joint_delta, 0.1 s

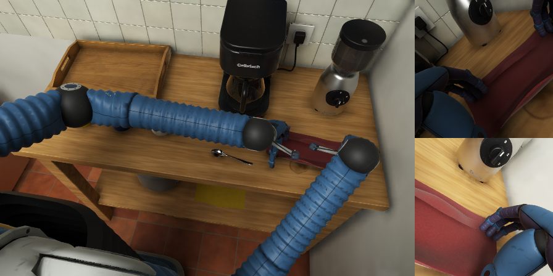R joints 5 17 40 112 17 -87 -7, 516 -699 865, 3 -1 -100, 90 -43 3, 96, tips 14 -14 141, 23 97 142, 6 97 142, -11 97 138. L joints 63 -18 -92 76 26 -73 88, 529 -514 866, -3 -21 -98, -96 27 -3, 95, tips 15 13 141, 23 -96 142, 6 -97 142, -11 -97 137. Torso joints 472. Camera 29 -385 1667, 53 11 -84, 17 -99 -2

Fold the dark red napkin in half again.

R501499502497503505499498t500502500i500500500m500501500r500500500 L499499501495502503497501t500500500i500500500m500498500r500500500
